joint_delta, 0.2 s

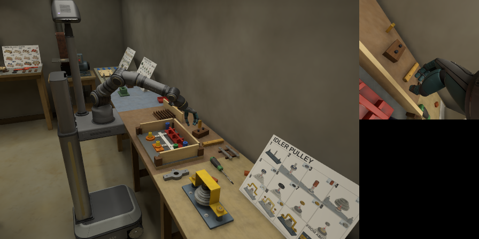R joints 66 45 32 71 -3 35 -51, 511 -385 148, 0 -21 -98, 100 1 0, 22, tips 13 22 105, 17 56 105, 3 57 105. Torso joints 582. Base. Camera -86 -1513 765, 38 82 -42, 91 -41 2

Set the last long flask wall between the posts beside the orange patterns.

R467419500625511449566501t500500500i500500500m499500500 B500500500
